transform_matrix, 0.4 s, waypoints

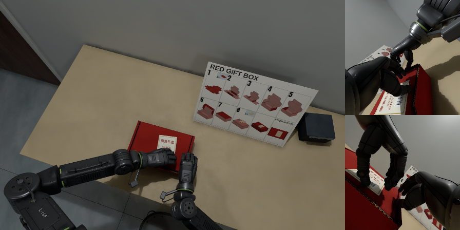R 432 38 95, 67 5 -74, 74 5 67, 16, tips 13 24 104, 18 53 105, 3 53 105, -10 54 102, -23 55 92. L 401 97 95, 16 -39 -91, -36 83 -42, 25, tips 13 -20 104, 18 -58 105, 4 -58 105, -11 -59 102, -23 -60 92. Base. Camera 220 43 1027, 38 8 -92, 21 -98 0
right matrix: -0.075 0.740 0.668 0.432 0.997 0.054 0.053 0.038 0.003 0.670 -0.742 0.095; gripper: 0.016; thumb: 0.013 0.024 0.104; index: 0.018 0.053 0.105; middle: 0.003 0.053 0.105; ring: -0.010 0.054 0.102; little: -0.023 0.055 0.092
left matrix: -0.917 -0.365 0.163 0.401 -0.400 0.832 -0.385 0.097 0.005 -0.419 -0.908 0.095; gripper: 0.025; thumb: 0.013 -0.020 0.104; index: 0.018 -0.058 0.105; middle: 0.004 -0.058 0.105; ring: -0.011 -0.059 0.102; little: -0.023 -0.060 0.092
base: 0.000 0.000 0.000

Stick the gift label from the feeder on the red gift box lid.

right matrix: -0.075 0.741 0.667 0.432 0.997 0.056 0.050 0.038 0.000 0.669 -0.743 0.092; gripper: 0.026; thumb: 0.012 0.015 0.105; ring: -0.010 0.053 0.102; little: -0.024 0.055 0.092
left matrix: -0.917 -0.365 0.163 0.400 -0.400 0.832 -0.385 0.096 0.005 -0.418 -0.908 0.092; index: 0.018 -0.057 0.105; middle: 0.003 -0.058 0.106; ring: -0.011 -0.058 0.102
